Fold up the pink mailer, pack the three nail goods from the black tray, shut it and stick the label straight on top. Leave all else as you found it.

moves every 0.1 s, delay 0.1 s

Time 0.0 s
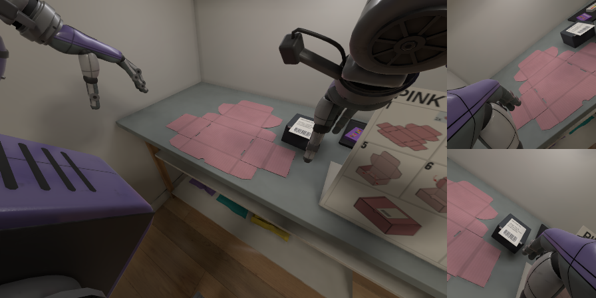C543 R547547308500600500560500580096t515488623i521606624m504606625r487607622e591507240 L438538340500600500440500420096t515512623i521394624m504394625r487393622e386541283 E537543

hold
R500497500 L500497500
R500490500e499495500 L500491499e504499507
R499482499e498489499 L499482499e506495510
R500476500e498484499 L500476500e507489512
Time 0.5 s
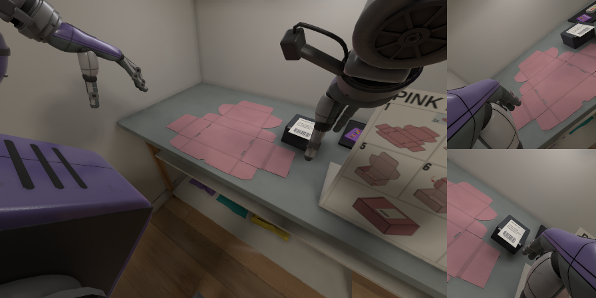C543 R547546308500600500560500580096t515488623i521606624m504606625r487607622e591507241 L439537340500600500440500420096t515512623i521394624m504394625r487393622e387543286 E537543

R500474500e497481498 L500474500500500500500e506485511
R500477500e498481498 L500477501e504484507
R500478500e498481498 L500479500e503483505
R500479500e498481498 L500479500e503483505
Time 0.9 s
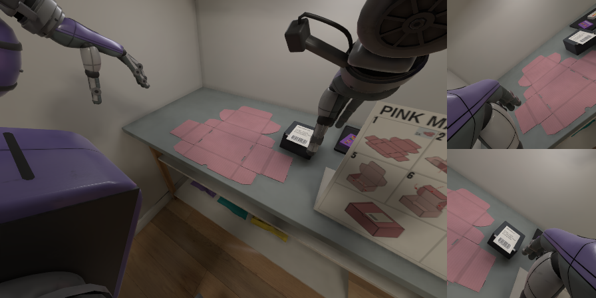C543 R549545310500600500560500580096t515488623i521606624m504606625r487607622e591508242 L440536342500600500440501420096t515512623i521394624m504394625r487393622e391545292 E537543

R500481500e498483498 L500480500e504485505
R500485500e499485499 L501484501e504487504
R500490501e499488499 L501489501e504491503
Re500496500 Le504498503
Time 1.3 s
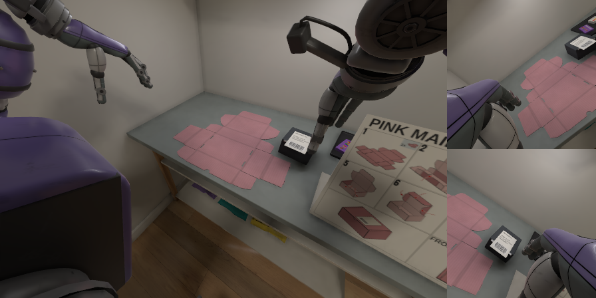C543 R550546311500600500560500580096t515488623i521606624m504606625r487607622e592510242 L441537344500600500440500420096t515512623i521394624m504394625r487393622e394548295 E537543

hold
hold
hold
hold
L500500500
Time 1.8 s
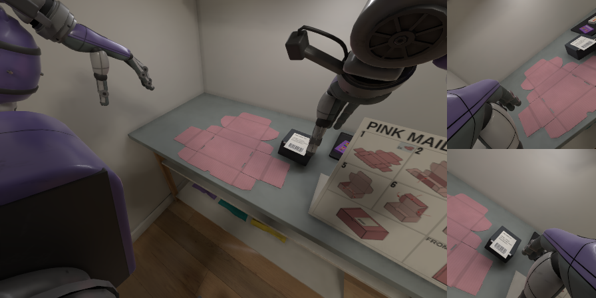C543 R550547312500600500560500580096t515488623i521606624m504606625r487607622e592511243 L441538344500600500440500420096t515512623i521394624m504394625r487393622e394549296 E537543

L500502501499500500500
L500505503499499499500
L501510506498497498500e503509501
L502515509497496498500e506513503
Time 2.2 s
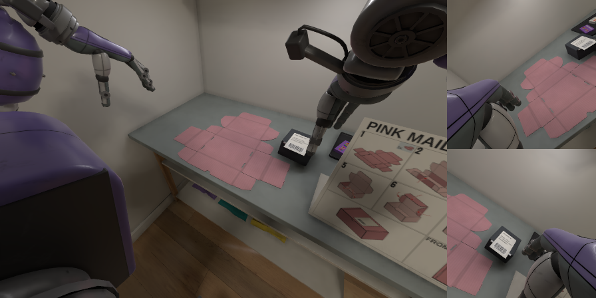C543 R550547312500600500560500580096t515488623i521606624m504606625r487607622e592511243 L441540345502600498441500419096t515512623i521394624m504394625r487393622e395550296 E537543

L503520511495496497500e508515504
L506524513495496497500e509517504
L510528514494495496500e512520505
L515532516494496496500e516522507
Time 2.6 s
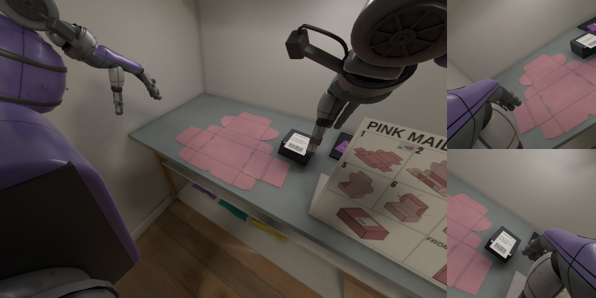C543 R550547311500600500560500580096t515488623i521606624m504606625r487607622e592511243 L444550350506599491446496416096t515512623i521394624m504394625r487393622e399557297 E537543

L521535516494496497500e519524508
L528536516494497497500e523524511
L535536515494499497500e527523513
L543534514494500498500e532522515
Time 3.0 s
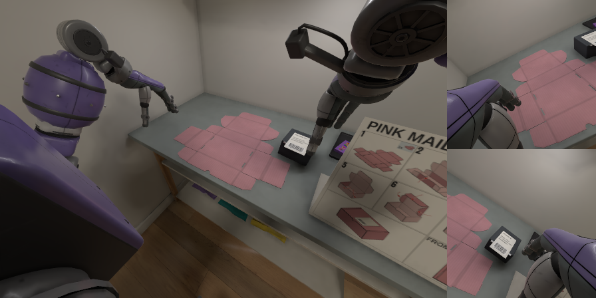C543 R550547311500600500560500580096t515488623i521606624m504606625r487607622e592511243 L456565356511598481449489414096t515512623i521394624m504394625r487393622e408567302 E537543

L549530512496502500500e535518516
L556527510497503501500e538516517
L559522507499504501500e538512517
L562518504501505502500e540509517
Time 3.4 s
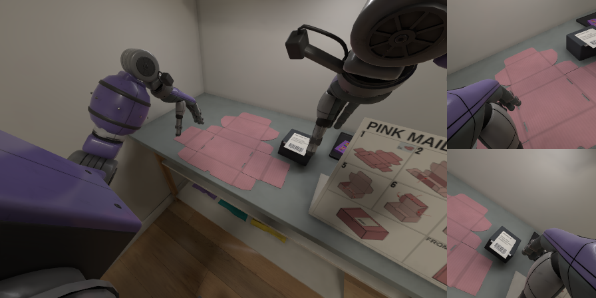C543 R550547311500600500560500580096t515488623i521606624m504606625r487607622e592511243 L482578361508597475445484418096t515512623i521394624m504394625r487393622e424574309 E537543

L562512501503506503500e540504517
L560507499504506503500
L558503497505506504500
L551499496506506504500
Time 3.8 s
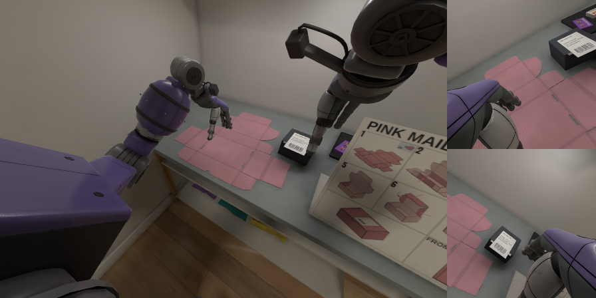C543 R550547311500600500560500580096t515488623i521606624m504606625r487607622e592511243 L504580360501598479440484422096t515512623i521394624m504394625r487393622e441574316 E537543

L545497495507506503500e528493510
L539496494507505503500e523492509
L532496495506504503500e520493507
L525496495505504502500e517494505
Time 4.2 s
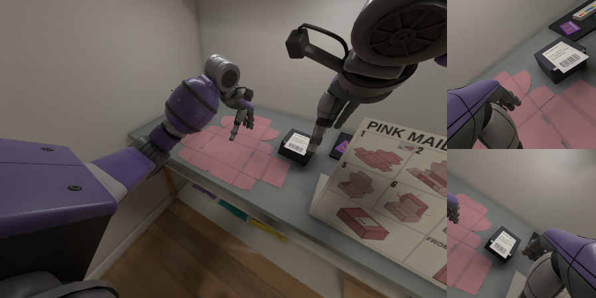C543 R550547311500600500560500580096t515488623i521606624m504606625r487607622e592511243 L521579358494599489435488425096t515512623i521394624m504394625r487393622e452571320 E537543

L517496497503503501500e511495503
L509498498502501500500
L503499499501500500500
hold
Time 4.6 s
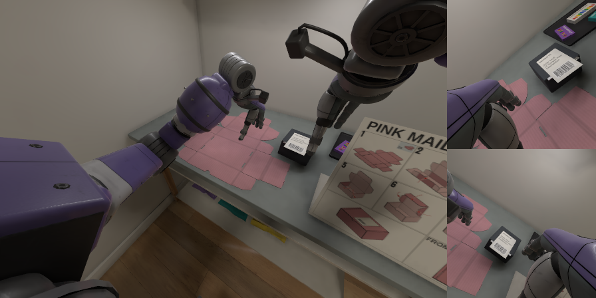C543 R550547311500600500560500580096t515488623i521606624m504606625r487607622e592511243 L526578357493599492433490426096t515512623i521394624m504394625r487393622e456570321 E537543

L500500500
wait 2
B500502500
B499507501
B499512502
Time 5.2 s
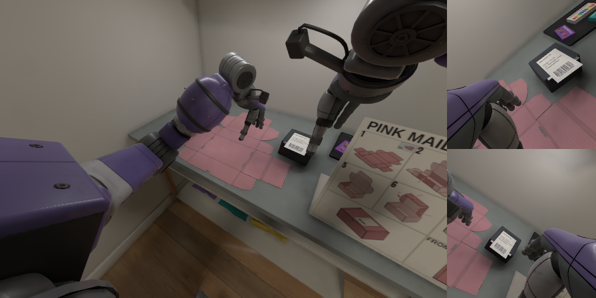C543 R550547312500600500560500580096t515488623i521606624m504606625r487607622e592511243 L526578357493599492433489426096t515512623i521394624m504394625r487393622e455570321 E537543

B499517504
B498521504
B498525505
B498528505
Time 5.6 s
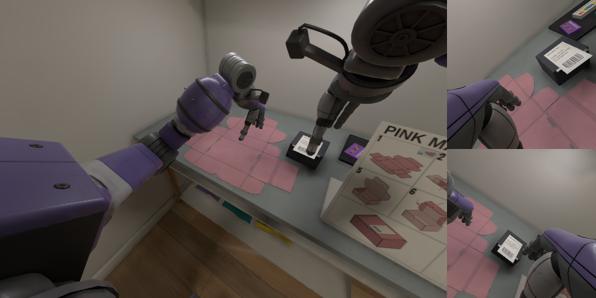C543 R550547312500600500560500580096t515488623i521606624m504606625r487607622e593511242 L526578357493599492433490426096t515512623i521394624m504394625r487393622e457570320 E537543

B497531506
B497534507
B497537507
B497538507
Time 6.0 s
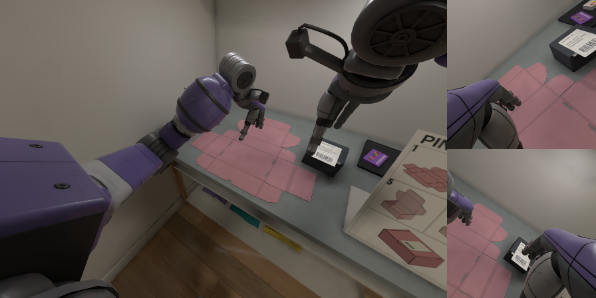C543 R550547312500600500560500580096t515488623i521606624m504606625r487607622e592511243 L526578357493599492433490426096t515512623i521394624m504394625r487393622e456570321 E537543

B496538507
B496538508
B497537508
B497536507
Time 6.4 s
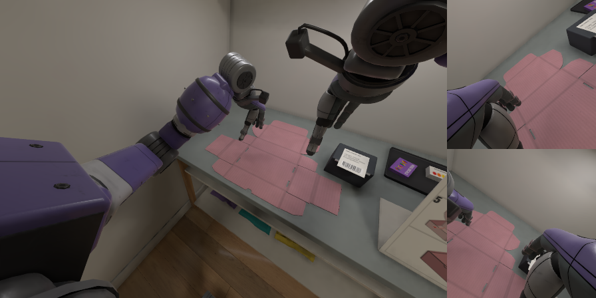C543 R550547311500600500560500580096t515488623i521606624m504606625r487607622e592511243 L526578357493599492433490426096t515512623i521394624m504394625r487393622e456570321 E537543

B497534506
B497532506
B498529506
B498525505
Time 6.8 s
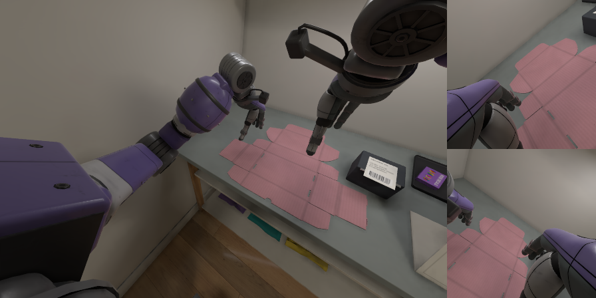C543 R550547311500600500560500580096t515488623i521606624m504606625r487607622e592511243 L526578357493599492433490426096t515512623i521394624m504394625r487393622e456570321 E537543

B498521504
B499517503
R501500499 B499513503
B499508502
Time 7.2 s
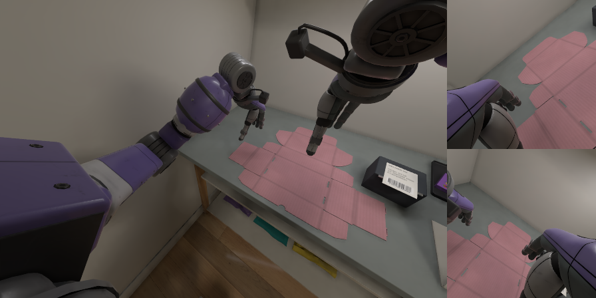C543 R550547311500600500560500580096t515488623i521606624m504606625r487607622e592511242 L526578357493599492433490426096t515512623i521394624m504394625r487393622e456570320 E537543

hold
hold
hold
hold
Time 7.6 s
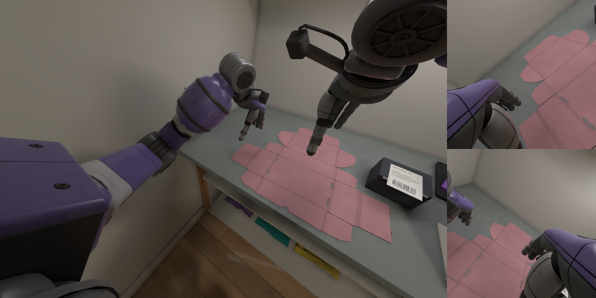C543 R550547311500600500560500580096t515488623i521606624m504606625r487607622e592511243 L526578357493599492433490426096t515512623i521394624m504394625r487393622e456570321 E537543

hold
E498500
E482501
E454503
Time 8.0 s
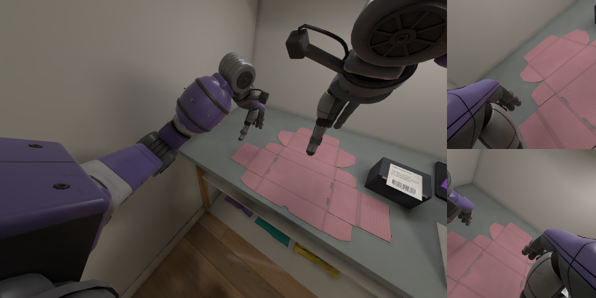C543 R549547312500600500559500581096t515488623i521606624m504606625r487607622e592511244 L524578358493599492434490425096t515512623i521394624m504394625r487393622e454570320 E536543

E419505
E389507
E373508
E373508
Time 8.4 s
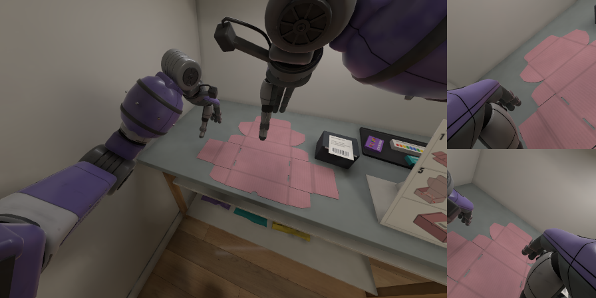C545 R513546325500600500523500597096t515488623i521606624m504606625r487607622e579510279 L472577357497599490468490406096t515512623i521394624m504394625r487393622e423569295 E513544

E388507
E419505
hold
hold
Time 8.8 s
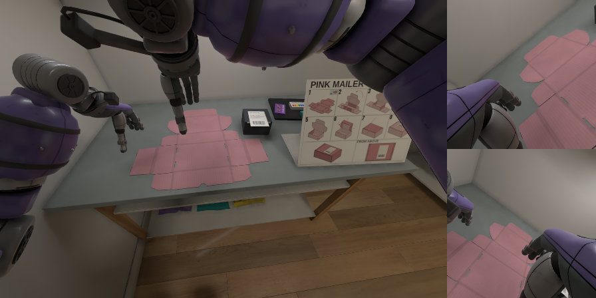C546 R474546323500600500483500599096t515488623i521606624m504606625r487607622e553510306 L424577336501599490508490401096t515512623i521394624m504394625r487393622e403569260 E490546

hold
hold
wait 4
R499502499499500501500
R497504497496500503500
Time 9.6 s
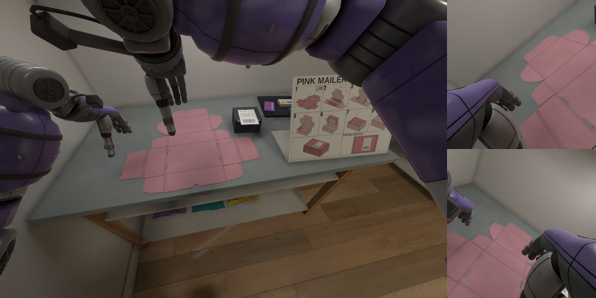C546 R472546322500600500481500598096t515488623i521606624m504606625r487607622e552510307 L422577335501599490510490401096t515512623i521394624m504394625r487393622e402569258 E489546

R495507494492499505500e505504501
R493509492489499507500e506502500
R492511489487499509500e508506501
R490511486484500511500e507511502
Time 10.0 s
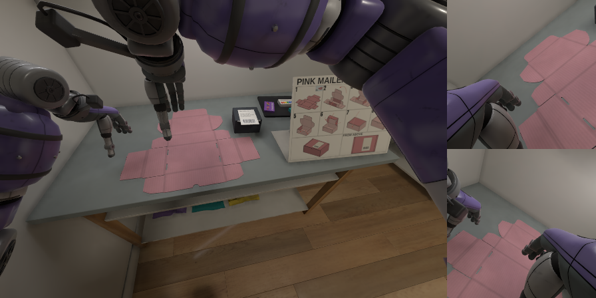C546 R469549319492599487480511597096t515488623i521606624m504606625r487607622e554512308 L422577335501599489510489401096t515512623i521394624m504394625r487393622e402568258 E489546

R487509483480501513500e509512502
R485508481476502516500e512511501
R483503480473504519500e513513501
R482497481470506521500e515516501
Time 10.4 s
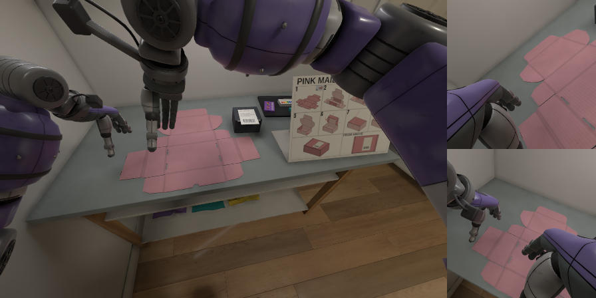C546 R462552309468583455476539589096t515488623i521606624m504606625r487607622e558517308 L422577335501599490510489401096t515512623i521394624m504394625r487393622e402568258 E489546

R481490483467509524500e518518500
R482482489465512525500e519518499
R484473498463515526500e519518498
R486467510460518528500e520519497
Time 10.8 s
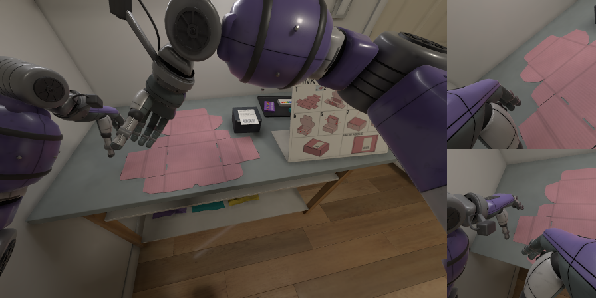C546 R454546303440544433470565570096t515488623i521606624m504606625r487607622e565524308 L422577335501599490510490401096t515512623i521394624m504394625r487393622e402569258 E489546

R491463524457522529500e521520496
R499462541455526529500e523521494
R508464557453529529500e522523493
R518471570452531528500e518523493
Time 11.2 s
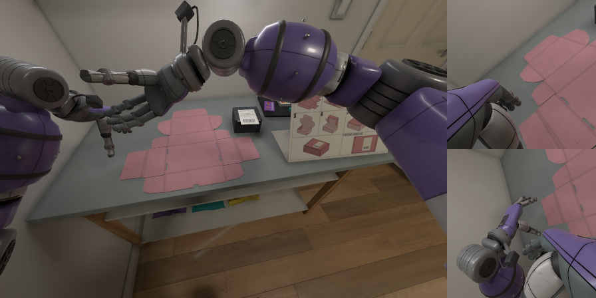C546 R451525320415465461453583529096t515488623i521606624m504606625r487607622e573532306 L422577335501599490510490401096t515512623i521394624m504394625r487393622e402569258 E489546

R527481580449533528500e516520493
R533494580449532526500e513520493
R536509576449530524500
R538524570450528522500e505519495
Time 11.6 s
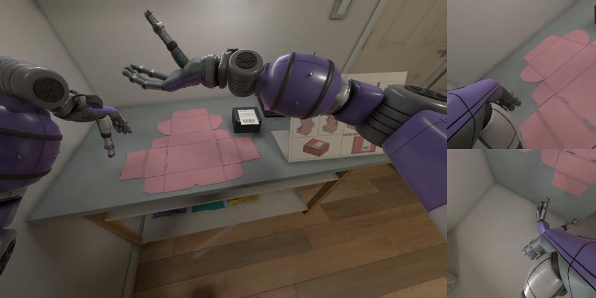C546 R463519352431434530431572501096t515488623i521606624m504606625r487607622e579541303 L422577335501599490510490401096t515512623i521394624m504394625r487393622e402569258 E489546

R541541563449528519500e504518495
R544557556446529518500e502519495
R544565547444530519500e498518496
R539560536446531522500e490516500
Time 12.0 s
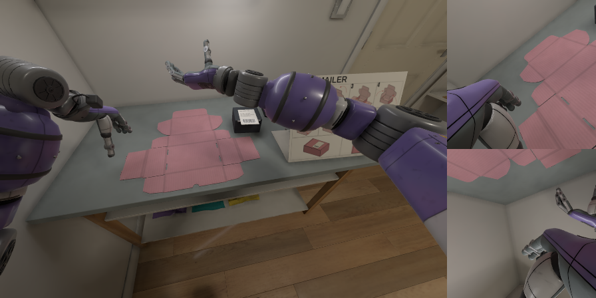C546 R482539380474468591410543490096t515488623i521606624m504606625r487607622e579548301 L422577335501599490510490401096t515512623i521394624m504394625r487393622e402568258 E489546

R530546525450532526500e484512503
R520530515456533528500e477508506
R514519508459534530500e471506508
R508514501464534530500e470505507
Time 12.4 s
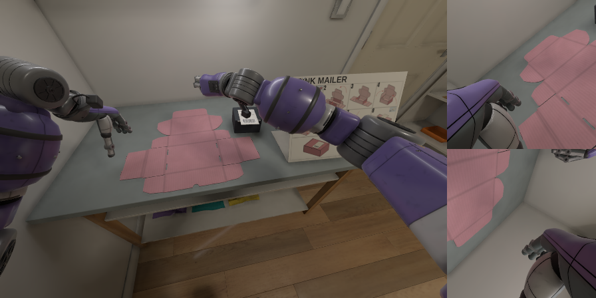C546 R496560390518535592402506517096t515488623i521606624m504606625r487607622e571553303 L422577335501599490510490401096t515512623i521394624m504394625r487393622e402569258 E489546

R504513495467533529500
R502513491470532526500
R500513487472531524500
R500512486475528520500
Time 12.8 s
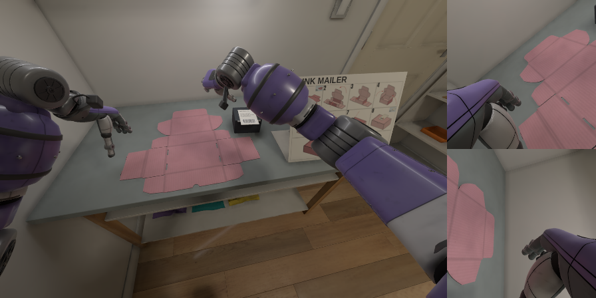C546 R498568384528585545428487568096t515488623i521606624m504606625r487607622e559554305 L422577335501599490510490401096t515512623i521394624m504394625r487393622e402569258 E489546

R500512486478526518500
R500511487480524516500
R501510489483522514500
R502508491485520511500
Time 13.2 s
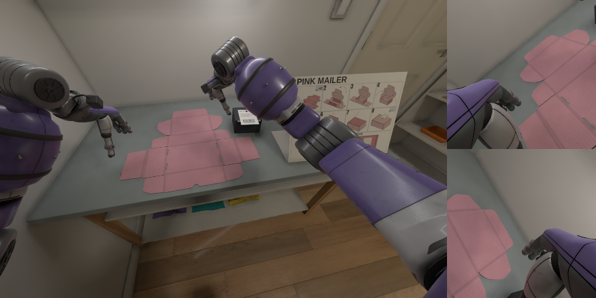C546 R498573378516598512456496590096t515488623i521606624m504606625r487607622e553556305 L422577335501599490510490401096t515512623i521394624m504394625r487393622e402569258 E489546

R501507492488516508500
R501506494490513507500
R501505495493510505500
R501504497495507503500
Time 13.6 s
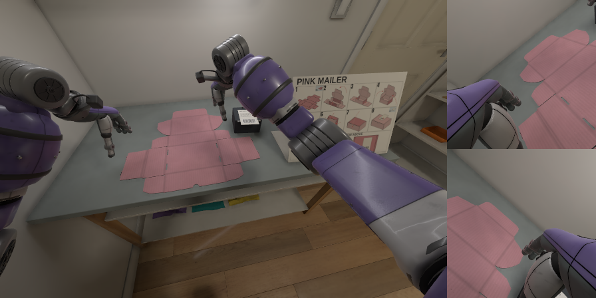C546 R498576374504600493477508597096t515488623i521606624m504606625r487607622e551557305 L422577335501599490510490401096t515512623i521394624m504394625r487393622e402569258 E489546

R500502499
R500501499499501500500
hold
R500500500
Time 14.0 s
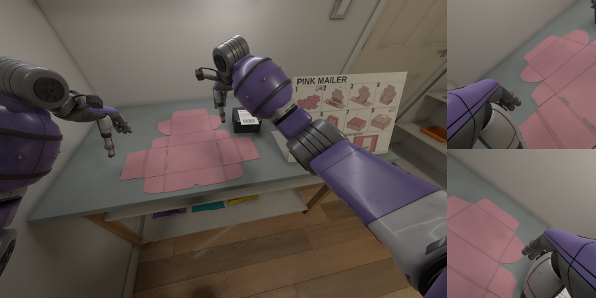C546 R498577373502599490482511598096t515488623i521606624m504606625r487607622e550557305 L422577335501599490510490401096t515512623i521394624m504394625r487393622e402569258 E489546

hold
R501505503 L499505505
R503519509 L498518518
R505532514 L498529530
R505537515 L497534534
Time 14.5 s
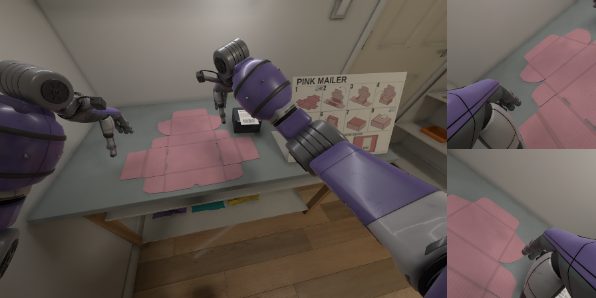C546 R499582376502599490482511598096t515488623i521606624m504606625r487607622e550559305 L422582340501599489510489401096t515512623i521394624m504394625r487393622e405570260 E489546

R504536512 L497535529
R502538506 L498539518
R501533503 L499537509
R500518501 L500521503
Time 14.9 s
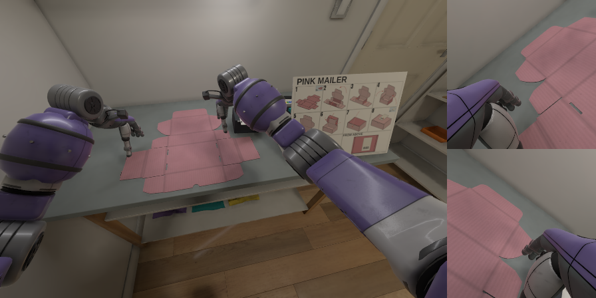C546 R500598380502599489481511598096t515488623i521606624m504606625r487607622e549563302 L421598350501599489510489401096t515512623i521394624m504394625r487393622e410573262 E489546

hold
hold
hold
R501509500 L501510497
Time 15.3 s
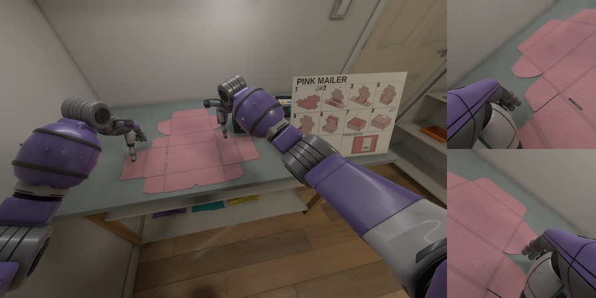C546 R500601380502599490482510598096t515488623i521606624m504606625r487607622e549564302 L421601350501599490510489401096t515512623i521394624m504394625r487393622e410574261 E489546

R501517499 L501519494
R500518499 L501519493
R499513499 L501512493
R499508494 L503507490
